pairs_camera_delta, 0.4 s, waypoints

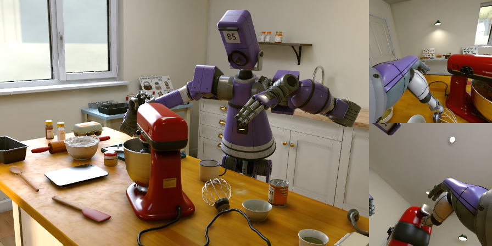R -150 -63 1439, 42 12 -90, -2 -99 -14, 57, tips 15 11 124, 24 83 126, 6 83 125, -10 40 66. L 195 -11 1241, -64 76 10, 31 14 94, 96, tips 15 12 123, 21 -105 125, 4 -106 126, -12 -107 122. Base. Camera 587, 3 -97 -23

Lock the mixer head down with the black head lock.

R: position x=-5 y=-9 z=+14 rotation rx=+0.2 ry=-0.1 rz=+0.1 grip=+1 thumb thumb_x=+0 thumb_y=+0 thumb_z=+0 index index_x=+1 index_y=-1 index_z=-1 middle middle_x=+0 middle_y=+0 middle_z=+1 ring ring_x=+0 ring_y=+0 ring_z=+0 | L: position x=+0 y=+0 z=-1 thumb thumb_x=+0 thumb_y=+1 thumb_z=+0 index index_x=+0 index_y=-1 index_z=-1 middle middle_x=+0 middle_y=+0 middle_z=+0 ring ring_x=-1 ring_y=+0 ring_z=+0 | base forward=+0 left=+0 turn_left=+0.0
